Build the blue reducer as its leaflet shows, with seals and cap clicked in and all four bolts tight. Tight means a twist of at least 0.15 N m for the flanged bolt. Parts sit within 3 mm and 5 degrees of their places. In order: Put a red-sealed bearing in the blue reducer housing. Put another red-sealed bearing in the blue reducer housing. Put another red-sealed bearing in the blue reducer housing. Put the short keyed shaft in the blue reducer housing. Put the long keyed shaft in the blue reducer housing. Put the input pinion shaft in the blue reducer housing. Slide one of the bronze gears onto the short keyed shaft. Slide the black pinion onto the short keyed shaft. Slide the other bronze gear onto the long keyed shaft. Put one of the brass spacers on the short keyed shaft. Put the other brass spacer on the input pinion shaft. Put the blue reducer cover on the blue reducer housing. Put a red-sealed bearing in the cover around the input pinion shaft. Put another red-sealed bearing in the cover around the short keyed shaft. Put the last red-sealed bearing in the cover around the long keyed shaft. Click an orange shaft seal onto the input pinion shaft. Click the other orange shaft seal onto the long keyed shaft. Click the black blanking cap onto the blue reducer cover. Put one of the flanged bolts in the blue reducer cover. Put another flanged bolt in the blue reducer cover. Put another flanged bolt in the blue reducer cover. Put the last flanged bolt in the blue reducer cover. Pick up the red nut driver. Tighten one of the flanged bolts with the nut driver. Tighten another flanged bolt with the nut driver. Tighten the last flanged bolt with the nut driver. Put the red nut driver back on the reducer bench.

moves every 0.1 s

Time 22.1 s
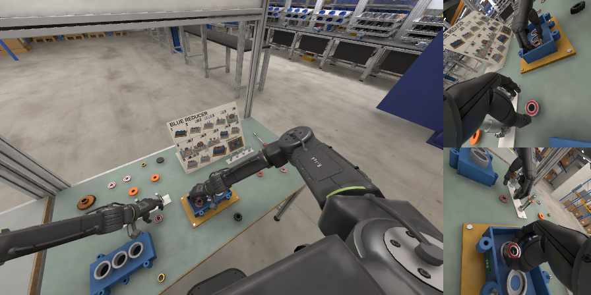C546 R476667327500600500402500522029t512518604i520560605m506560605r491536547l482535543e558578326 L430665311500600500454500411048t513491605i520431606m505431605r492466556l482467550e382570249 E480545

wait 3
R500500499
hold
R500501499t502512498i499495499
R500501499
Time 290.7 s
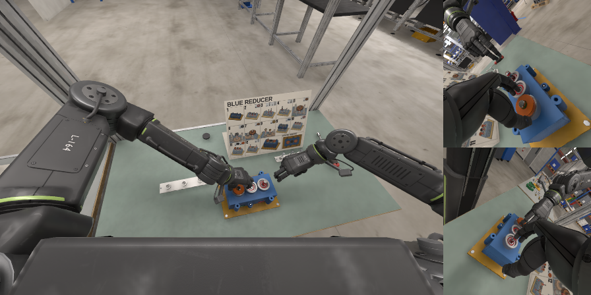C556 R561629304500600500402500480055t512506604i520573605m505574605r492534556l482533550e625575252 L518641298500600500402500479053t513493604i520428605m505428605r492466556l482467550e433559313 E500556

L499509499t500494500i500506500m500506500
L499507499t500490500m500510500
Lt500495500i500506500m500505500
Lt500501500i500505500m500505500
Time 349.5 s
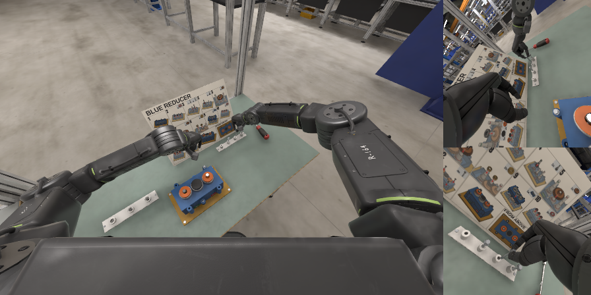C556 R520650380500600500441500581001t513530605i513548606m505538554r492536548l482535544e572569310 L476629334500600501460501408012t513478604i513443606m505464562r492466556l482467550e400596277 E500556

Rt502508498m500500501r499500500
hold
hold
hold
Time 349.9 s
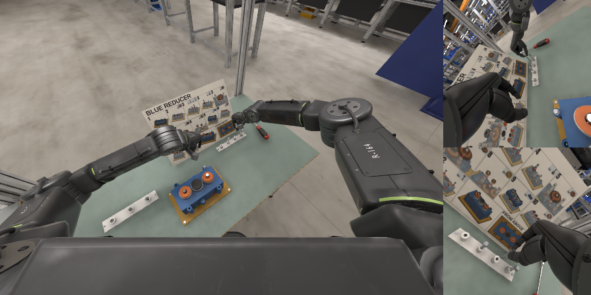C556 R520648380500600500441500581001t513529605i513547606m505538555r491536548l482535544e573567310 L476629334500600501460501408012t513478604i513443606m505464562r492466556l482467550e400596277 E500556

hold
hold
R501498498
R502498497
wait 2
R500499498
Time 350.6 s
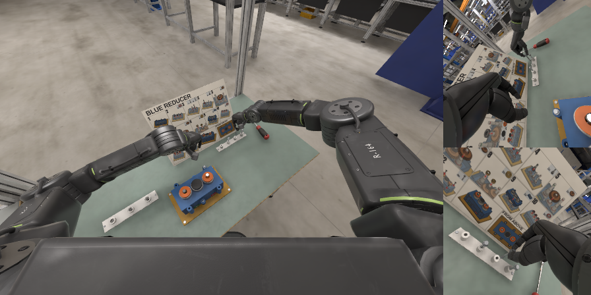C556 R521648380500600500441500581001t513529605i513547606m505538555r491536548l482535544e573566310 L476629334500600501460501408012t513478604i513443606m505464562r492466556l482467550e400596277 E500556

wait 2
R496497486500495500500 L500499510
R493494473500490500500 L500499522
R489490456500484500500e520482497 L499499533
R486487445500480500500t501511497i502490497 L499500536499500500500
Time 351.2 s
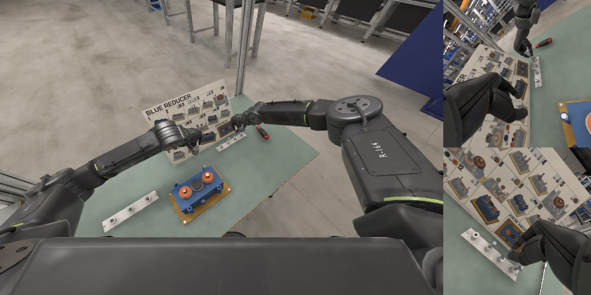C556 R519647374500600500434500575001t513529605i513547606m505538555r491536548l482535544e577564309 L476629339500600500460500408012t513478604i513443606m505464562r492466556l482467550e401596280 E500556

R483486436500477500500t501512496i502489496m500500499 L499500531
R481486432500475500500t501513495i502487495r500500499 L500499523500500500500
R481486430499475500500t501514495i502485494m500500498l500500499e516484495 L500499513
R481485430499475500500t502516494i503484494 Le502497505
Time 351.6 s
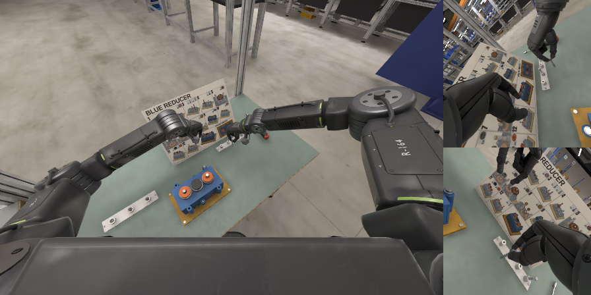C556 R514643357500600501419499559000t513530605i513547606m505538554r491536548l482535544e584557307 L475629348500600499460499408012t513478604i513443606m505464562r492466556l482467550e404595284 E500556

R481485431499475500500t502517494i503484493r500501499
R481486431499475500500
R481486431499475500500
R481486431499475500500t503516494
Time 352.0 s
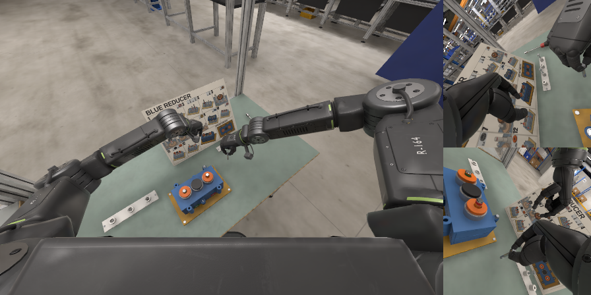C556 R507638335500600501406500534000t512530605i514547606m505538553r491536547l482535543e588553306 L475629349500600500460500408012t513478604i513443606m505464562r492466556l482467550e404594284 E500556

R481486431499475500500
R481487433499475499500e489488505
R483490438499477499500e487491506
R485494446499480500500e484492507
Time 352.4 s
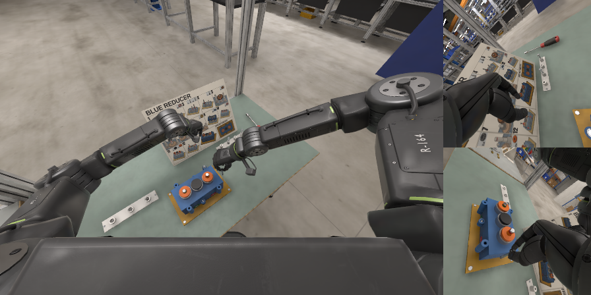C556 R501634312501600501400501504000t513530605i514547606m505538553r491536547l482535543e586550307 L475629349500600500460500408012t513478604i513443606m505464562r492466556l482467550e404594284 E500556

R490501461499485500500e487497506
R494506475499490500500e489501505
R497507487t503514495i502487495e494504503
Rt502510497i501491497
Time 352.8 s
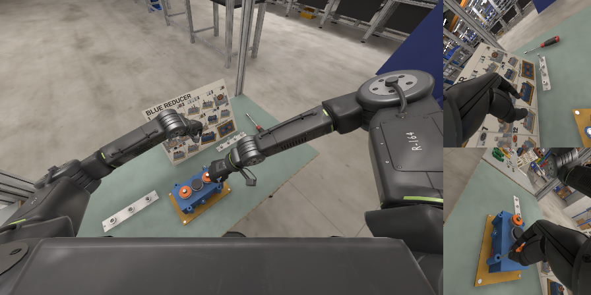C556 R498635302501600501400501491000t513530605i514547606m505538553r491536547l482535543e583551308 L475629349500600500460500408012t513478604i513443606m505464562r492466556l482467550e404594284 E500556

Rt502508498i501493498m500500501r500500501
R500500498l501500501
Rr500499501
Ri501491497m500500501
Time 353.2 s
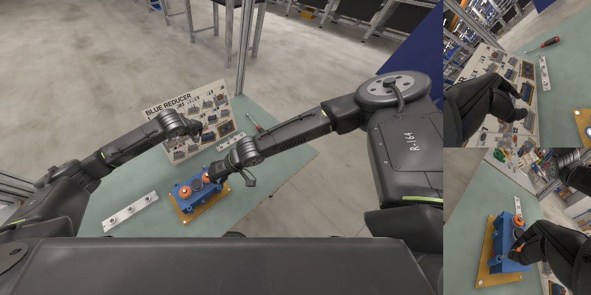C556 R498635301501600500401501490001t514530605i513548606m505538554r491536548l482535543e583551308 L475629349500600500460500408012t513478604i513443606m505464562r492466556l482467550e404594284 E500556

hold
hold
hold
R501504500500500503500
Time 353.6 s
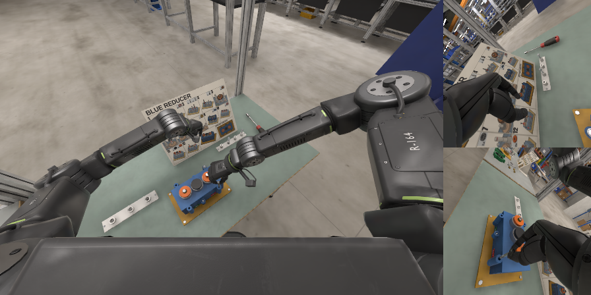C556 R498635302501600500401501490001t514529605i513548606m505538554r491535548l482535544e583551308 L475629349500600500460500408012t513478604i513443606m505464562r492466556l482467550e404594284 E500556

R502508501501500506500
R502509501501500506500
R502508500
R501507499
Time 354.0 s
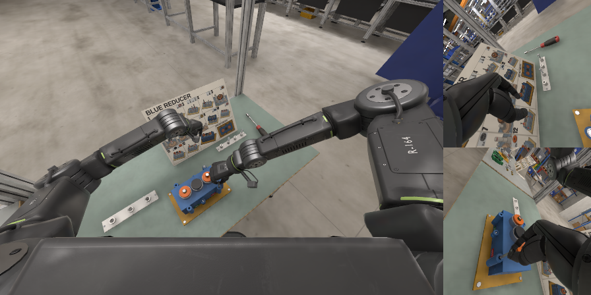C556 R498638302495600501401495490001t514529605i513548606m505538554r491535548l482535544e585554307 L475629349500600500460500408012t513478604i513443606m505464562r492466556l482467550e404594284 E500556

R500507498
hold
hold
Rt500509497r500500501l500500501 L500499499
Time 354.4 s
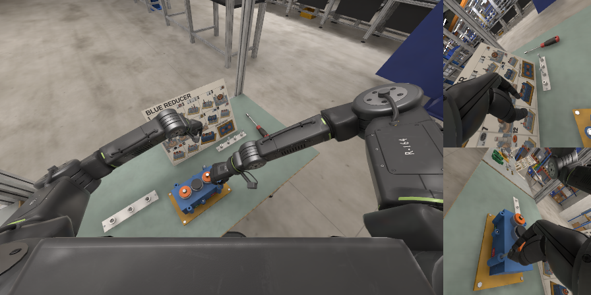C556 R498639302495600501401495490001t514529605i513548606m505538554r491535548l482535544e585556307 L475629349500600500460500408012t513478604i513443606m505464562r492466556l482467550e404594284 E500556

hold
hold
R500507499
R500514499
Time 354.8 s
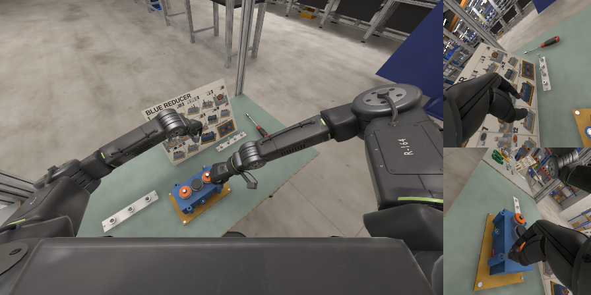C556 R498641302495600501401495490000t513530605i513548606m505538554r491535549l482535544e585557307 L475629349500600500460500408012t513478604i513443606m505464562r492466556l482467550e404594285 E500556

R500520498
R500520498
R501518498
R501514499
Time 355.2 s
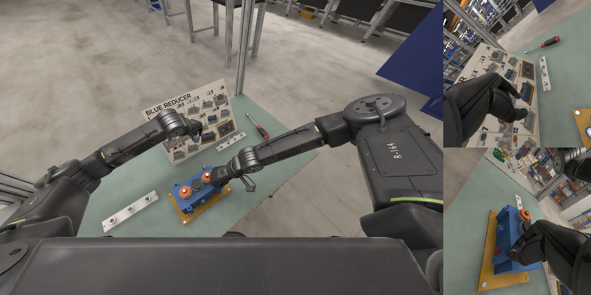C556 R498647302495600501401495490000t513530605i513548606m505538554r491535549l482535544e584562307 L475629349500600500460500408012t513478604i513443606m505464562r492466556l482467550e404594284 E500556

hold
R500504499
hold
Rt500510497i502490497r500500499
Rt500512496i502489496l500500499
Rt500514495i502487495m500500499r500501498
Rt500507498i501494498r500500499 L505501503
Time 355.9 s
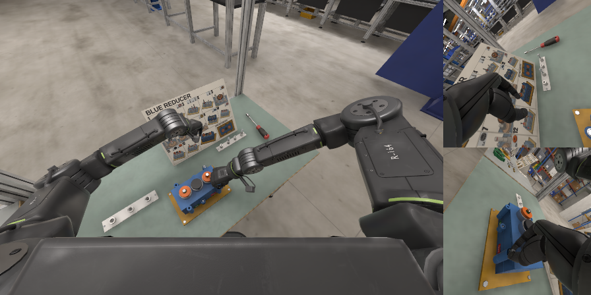C556 R498648302495600501401495490000t513529605i513547606m505538554r491536548l482535544e584563307 L475629349500600500460500408012t513478604i513443606m505464562r492466556l482467550e404594285 E500556

Rt500499500i500501500m500500501r500500501l500500501 L514505509
Rm500500501 L527509518
Rt500499500i500502500 L539513526
R500495499i500501500 L548516531
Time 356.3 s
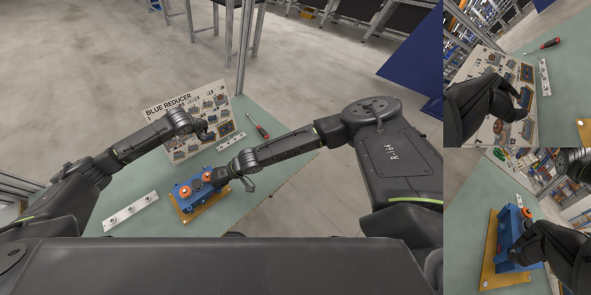C556 R498648303495600501401495490003t514527605i513548606m506538555r492536549l481535545e584563307 L482632354500600499460499408012t513478604i513443606m505464562r492466556l482467550e412596289 E500556

R500486498i500502500 L553517534
R500477498500500498500t500494500i499508500m500500501r500499501l500500501 L554519535
R500471498499500497500t499493500i499508500m500500502r500500502l501499502 L553521534
R500472498499500496500t499496500m500498504r500501503l500499502 L547524530
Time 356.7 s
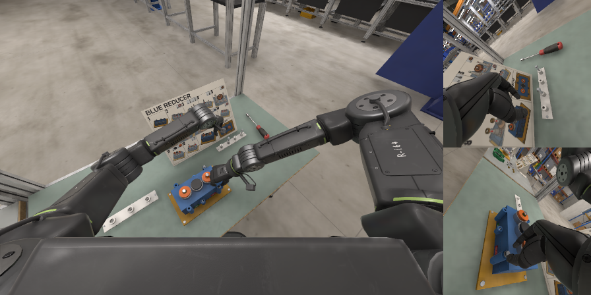C556 R498643302496600501401496490011t513523605i513555606m506538556r492535550l482534546e584559307 L499638366500600499460499409012t513478604i513443606m505464562r492466556l482467550e431597297 E500556

R499478498m500499504r500501503 L538527524
R499485498500499497500m500501503r500500502l500500501 L526527516
Rm500501503l501500501 L514523508
R499496498500500499500r500499501l501500501 L506516503
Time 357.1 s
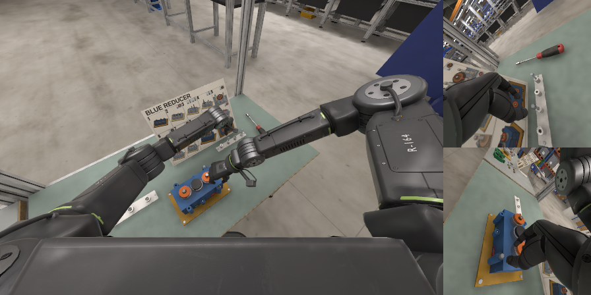C556 R498637302500600501401500489013t513522605i513557606m506537560r492536553l482534547e582552308 L509647372500600499460499409012t513478604i513443606m505464562r492466556l482467550e445597299 E500556

Rl500500501
Rl500500501
Rm500499501r500499501l500500501 L499501499
Rl500500501
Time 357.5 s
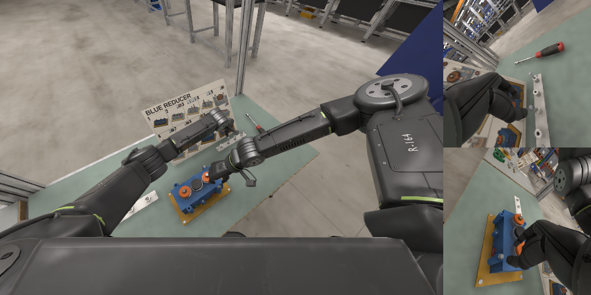C556 R498636302500600500401500490013t513522605i513557606m506537562r492535554l482534549e583552308 L510649373500600500460500408012t513478604i513443606m505464562r492466556l482467550e446598299 E500556

hold
Rr500500501
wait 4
R499500499
hold
hold
hold
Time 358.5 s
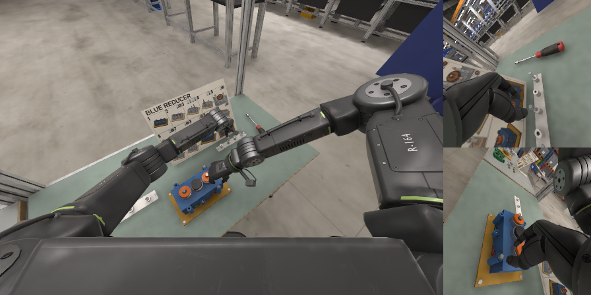C556 R498637302500600500401500490012t513522605i513557606m506536562r492534555l482534549e583552308 L510650373500600500460500408012t513478604i513443606m505464562r492466556l482467550e446598299 E500556

R499500498 L500506499500501500500
L501514499
L501520499
L501521499
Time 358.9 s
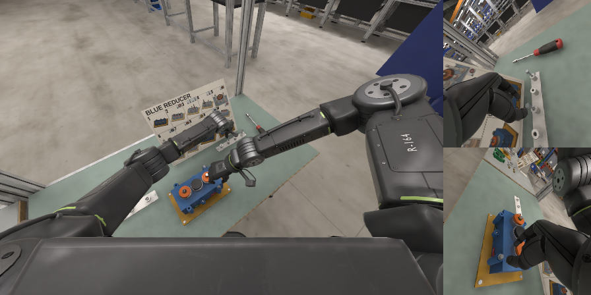C556 R498637302500600500401500490012t513522605i513557606m506536562r492534555l482534549e583552308 L510654373500600500459500409012t513478604i513443606m505464562r492466556l482467550e448598299 E500556

L500519499
L499515499
hold
L500504498
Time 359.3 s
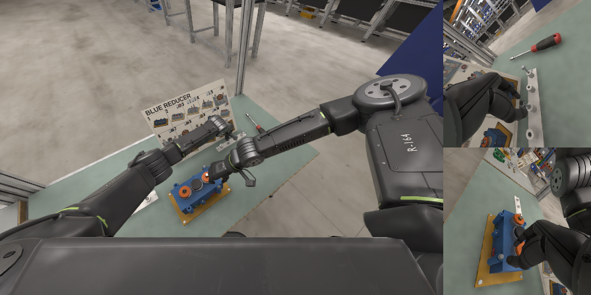C556 R498637302500600500401500490012t513522605i513557606m506536562r492534555l482534549e583552308 L510659373500600500459500409012t513478604i513443606m505464562r492466556l482467550e450600298 E500556

hold
hold
L500499499
Lt500497500i500504500
Lt500495500i500506500
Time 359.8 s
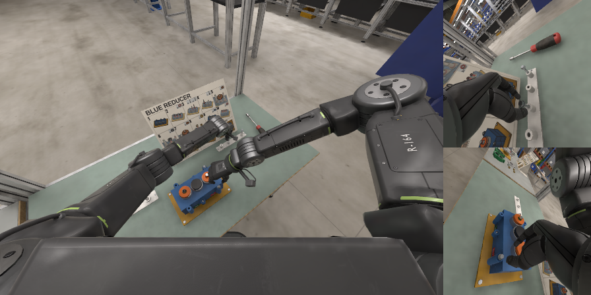C556 R498637302500600500401500490012t513522605i513557606m506536562r492534555l482534549e583552308 L510659373500600500459500409010t513477604i513445606m505464562r492466556l482467550e450600298 E500556

Li501506500
Lt500496500i501506500
Lt500496500i501506500
Lt500496500i500506500
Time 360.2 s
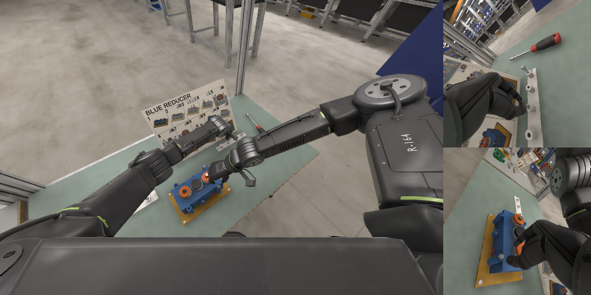C556 R498637302500600500401500490012t513522605i513557606m506536562r492534555l482534549e583552308 L510659373500600500459500409002t513472605i513451606m505464562r492466556l482467550e450600298 E500556

Lt500499500i500503499
Lt500493498i501508497r500500499l501500499
L499499499t501492497m500500498r500500498l501500498e500496502
L499496499t501489497i502509497m500500497r500500497e499495503
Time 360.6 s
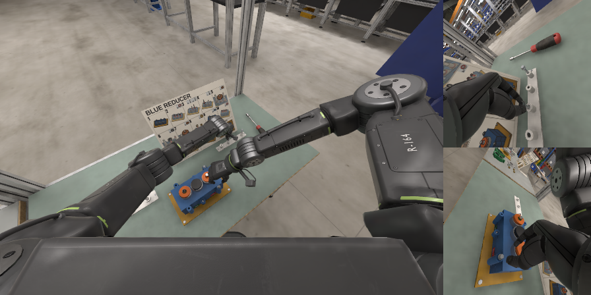C556 R498637302500600500401500490012t513522605i513557606m506536562r492534555l482534549e583552308 L510659373500600500459500409001t513472604i513453606m505463561r492466554l482467549e450600298 E500556

L499493499t501489496i502511496l500500498
L499490498t501488496i502512496m500500497r500500498l500500498
L499489498t502487496i502513495r500500498l500500498
L500483498t502486495i502514494m500500497r500500498l500500498
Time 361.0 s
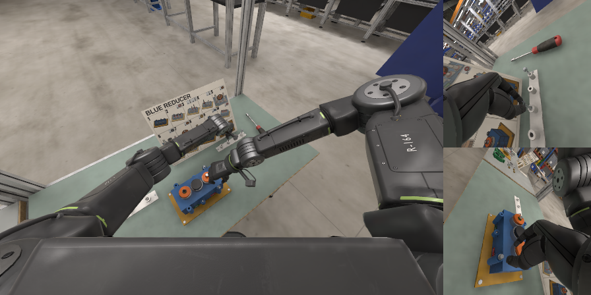C556 R498637302500600500401500490012t513522605i513557606m506536562r492534555l482534549e583553308 L510656373500600500459500409000t512471604i514453606m505463557r492467552l482467546e449599298 E500556

L499478498t502485495i502515494r500500498
L499476498i502515494m500500497r500500498l501499498
L499477499
L500484499
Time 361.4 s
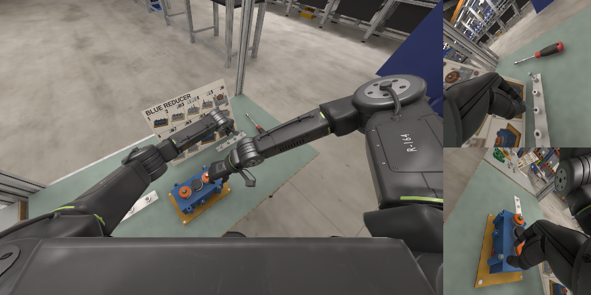C556 R498637302500600500401500490012t513522605i513557606m506536562r492534555l482534549e583553308 L510649373500600500459500409000t512471604i513454606m505463554r492467549l483466544e446597299 E500556

Lm500499498r500499498l500499499
hold
hold
hold
R499500489 L492497491500505500500
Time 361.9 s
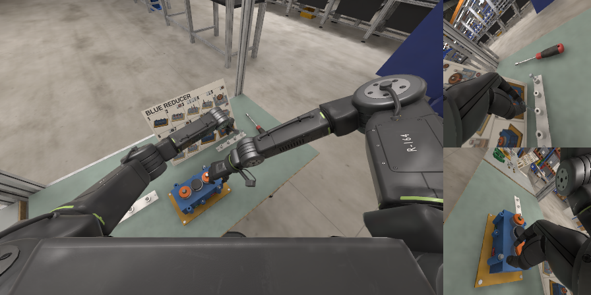C556 R498637302500600500401500490012t513522605i513557606m506536562r492534555l482534549e583553308 L510648373500600500459500409000t512471604i513454606m505462553r492466548l482465544e446597300 E500556

R500500479 L485495482500510500500r499499499l500499499
R500500470 L475492470500516500500
R500500468 L469490461500520500500
R499499472 L464489456500523500500
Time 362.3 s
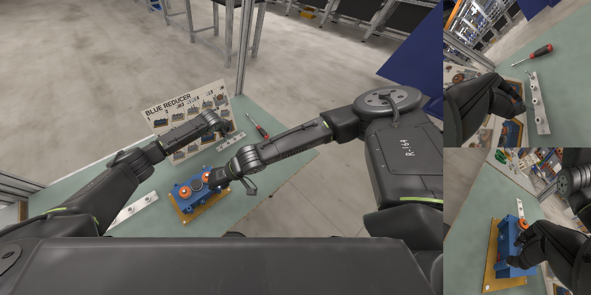C556 R498637295500600500401500490012t513522605i513557606m506536562r492534555l482534549e585558307 L504646366500600500446500416000t512471604i513454606m505462553r491465547l482464543e434598297 E500556

R499499479 L462489454500524500500
L462489453499525500500e442489481
R500500494 L462489453499525500500
L463489453499525500500
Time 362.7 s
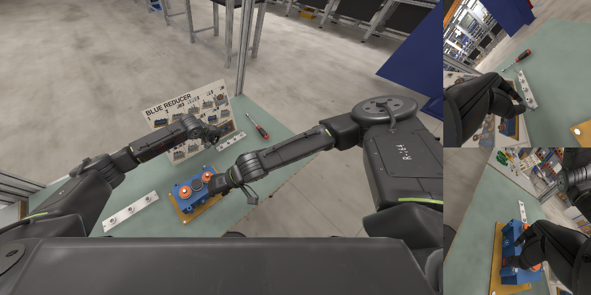C556 R498637290500600500401500490012t513522605i513557606m506536562r492534555l482534549e587562306 L492643351500600502426501433000t512471604i514454606m505462553r491465547l482464543e415597290 E500556

L463489453498525500500
L463489453498525500500
L463488453498525500500
L463488454499525500500
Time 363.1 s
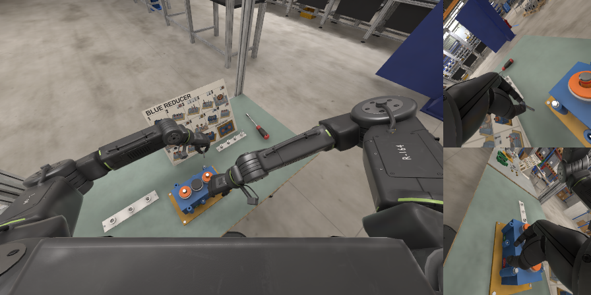C556 R498637290500600500401500490012t513522605i513557606m506536562r492534555l482534549e587562306 L480639336499600501410500456000t512471604i514454606m505462553r491465547l482464543e400591282 E500556

L463488454499525500500
L463489454499525500500
L463489454499525500500
L463489454499525500500
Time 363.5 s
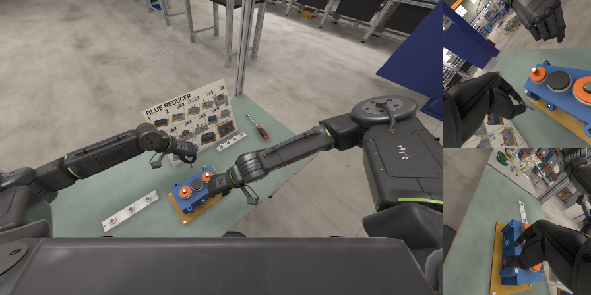C556 R498637290500600500401500490012t513522605i513557606m506536562r492534555l482534549e587562306 L468636322500600501402500482000t512471604i514454606m505462553r491465547l482464543e388583273 E500556

L464489455499524500500
L467492459499522500500
L472496464499519500500
L481502474499514500500
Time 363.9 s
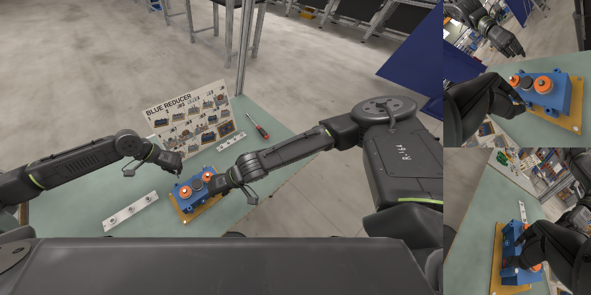C556 R498637290500600500401500490012t513522605i513557606m506536562r492534555l482534549e587562306 L457633309500600501400500507000t512471604i514454606m505462553r491465547l482464543e380576263 E500556

L489506485499510500500
L495507493
Lt503484495r500499500
L500502498
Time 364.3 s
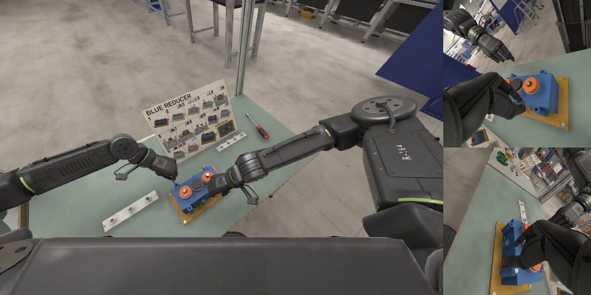C556 R498637290500600500401500490012t513522605i513557606m506536562r492534555l482534549e587562306 L454635305500600500401500516000t513471604i514454606m505462553r491465547l482464543e379575261 E500556

hold
hold
hold
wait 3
R502500499 L502499500
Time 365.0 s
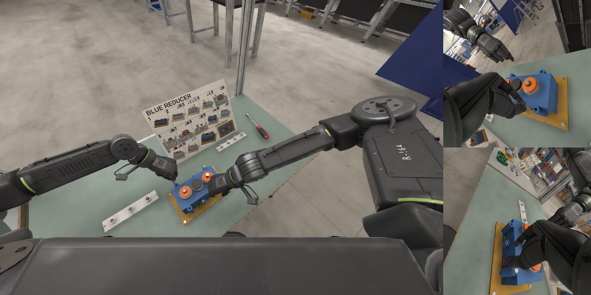C556 R498637290500600500401500490012t513522605i513557606m506536562r492534555l482534549e587562306 L454635305500600500401500516000t513470605i514453606m505462553r491464547l482464543e379575261 E500556

hold
hold
hold
hold
L501504498500500498500
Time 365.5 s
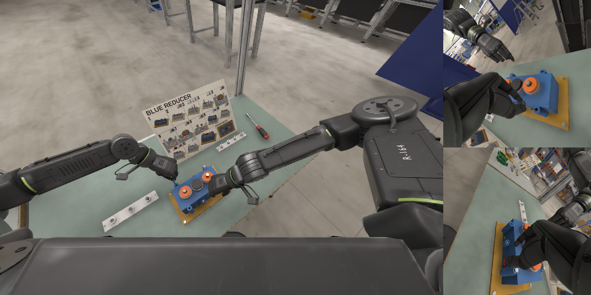C556 R498637290500600500401500490012t513522605i513557606m506536562r492534555l482534549e588562306 L454635305500600500401500516000t513470605i514453606m505462553r491464547l482464543e379575261 E500556

L502508498499500496500
L502509498
L502507498
L501505499500500499500
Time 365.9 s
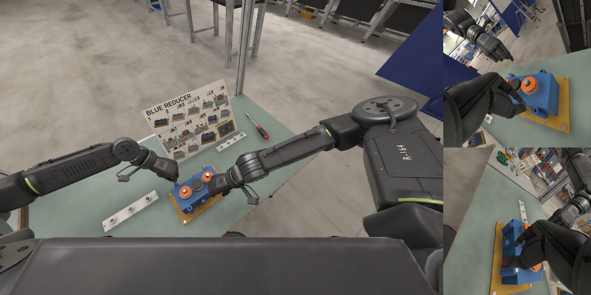C556 R498637290500600500401500490012t513522605i513557606m506536562r492534555l482534549e588562306 L454638305504600499401504516000t513470605i514453606m505462553r491464547l482464543e380576261 E500556

L501504499
L501504499
L501504499
hold
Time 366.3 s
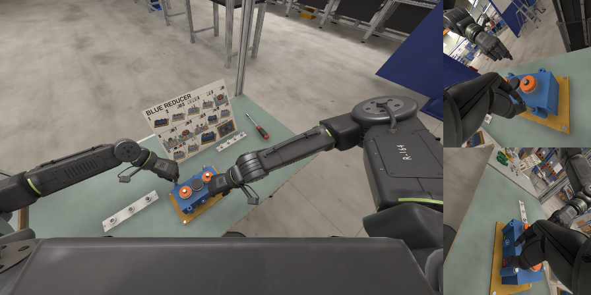C556 R498637290500600500401500490012t513522605i513557606m506536562r492534555l482534549e588562306 L454640305504600499401504516000t513470605i514453606m505462553r491464547l482464543e380577261 E500556

hold
hold
hold
L501506498
L501513498
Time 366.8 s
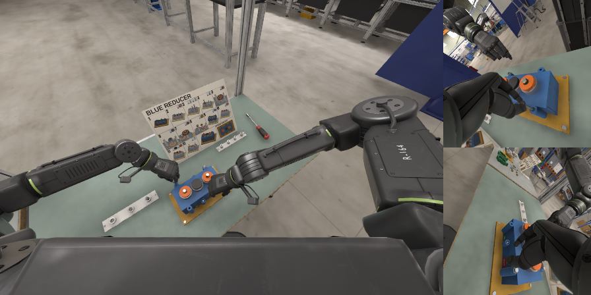C556 R498637290500600500401500490012t513522605i513557606m506536562r492534555l482534549e588562306 L454641305504600499401504516000t513470605i514453606m505462553r491464547l482464543e380577261 E500556

L501519499
L501520499
L501516499
L501511499
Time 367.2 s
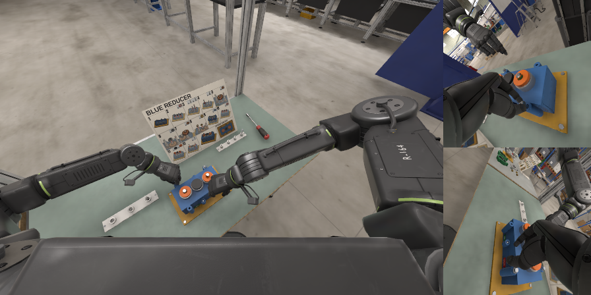C556 R498637290500600500401500490012t513522605i513557606m506536562r492534555l482534549e588562306 L454647305504600499401504516000t513470605i514453606m505462553r491464547l482464543e381580261 E500556

L501507499
L501505499
L501503499
hold
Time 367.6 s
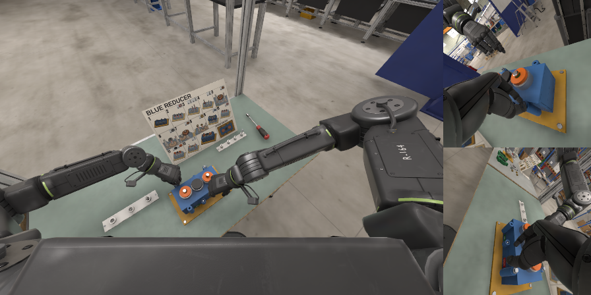C556 R498637290500600500401500490012t513522605i513557606m506536562r492534555l482534549e588562306 L454649305504600499401504516000t514471605i514454606m505462553r491464547l482464543e382581262 E500556

Lt501484494
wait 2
R504500506500504500500 Lt500492497i501508497
R506501515500510500500 L501500499500501500500t501500500i500499500
R510502526500516500500 Lt500501500
R512503534500521500500 L501498499500499500500t500501500i500498500
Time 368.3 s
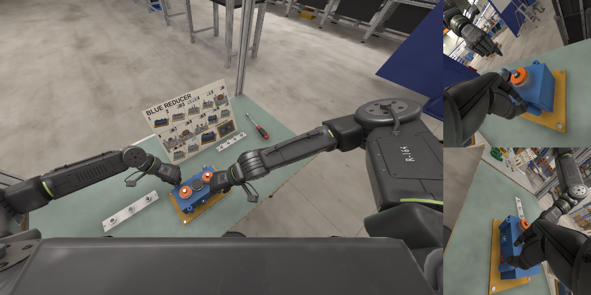C556 R500637294500600500400500499012t513522605i513557606m506536562r492534555l482534549e590563305 L454649305504600499401504517003t514473605i514452606m505462553r491464547l482464543e382581262 E500556

R514503538500524500500 L501491499500497500500t500502500i500498500
R514503540500525500500e515509489 L500483500500494500500t500502500i500497500
R514502540501526500500e513509490 L497479502500488500500t500505500i499493500m500501503r500500502l500501503
R514502540501526500500 L493479503500482501500t499503500m500502504r500501503
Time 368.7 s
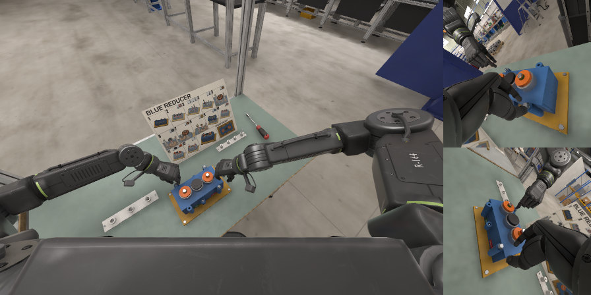C556 R504638307500600499403500526012t513522605i513557606m506536562r492534555l482534549e595566301 L454645305504600500401504511007t513476605i513449606m505463553r491464548l482465543e380579260 E500556

R514502540501526500500 L488482505499478501500m500501506r500502506
R514503541501525500500 L486484507499476501500t500499500m500500503l500502504
R514503541501525500500 L484486509499476500500m500500502r500500503l500501503
R514503541501526500500 L483488510500476500500m500500502r500500502
